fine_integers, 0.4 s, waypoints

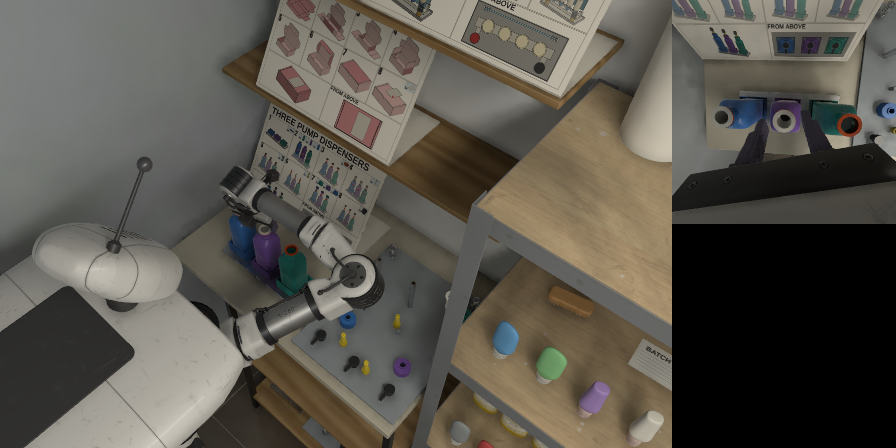R 616 204 202, 30 8 -95, 26 -96 1, 46. Base. Camera 5 -603 1423, 46 43 -78, 67 -74 -1
61625,20355,20202,-30407,-4099,-4855,4583,0,0,0

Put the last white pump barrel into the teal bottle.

63583,13801,24223,-30703,-2681,-4898,4583,-1,1,0
